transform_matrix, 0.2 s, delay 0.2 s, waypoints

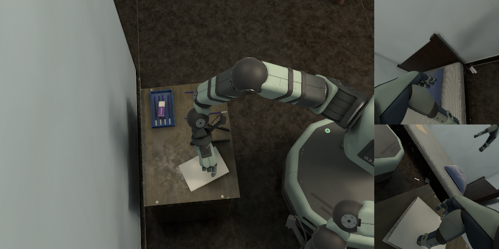R 375 -422 429, 0 -2 -100, 57 82 -2, 45, tips 13 0 105, 13 78 106, 5 37 62, -8 33 56. L 544 -48 634, 0 0 -100, -100 0 0, 81, tips 13 10 103, 18 -89 104, 3 -89 105, -11 -90 102. Camera 702 -156 1677, -29 -31 -91, -65 76 -5
right matrix: -0.820 0.572 0.000 0.375 0.572 0.820 -0.018 -0.422 -0.010 -0.015 -1.000 0.429; gripper: 0.045; thumb: 0.013 0.000 0.105; index: 0.013 0.078 0.106; middle: 0.005 0.037 0.062; ring: -0.008 0.033 0.056
left matrix: 0.000 -1.000 -0.002 0.544 -1.000 0.000 0.002 -0.048 -0.002 0.002 -1.000 0.634; gripper: 0.081; thumb: 0.013 0.010 0.103; index: 0.018 -0.089 0.104; middle: 0.003 -0.089 0.105; ring: -0.011 -0.090 0.102

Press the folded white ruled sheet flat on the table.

right matrix: -0.894 0.448 -0.007 0.348 0.448 0.894 -0.021 -0.415 -0.003 -0.022 -1.000 0.415; index: 0.013 0.079 0.105; middle: 0.005 0.037 0.063
left matrix: 0.000 -1.000 -0.001 0.544 -1.000 0.000 0.001 -0.048 -0.001 0.001 -1.000 0.634
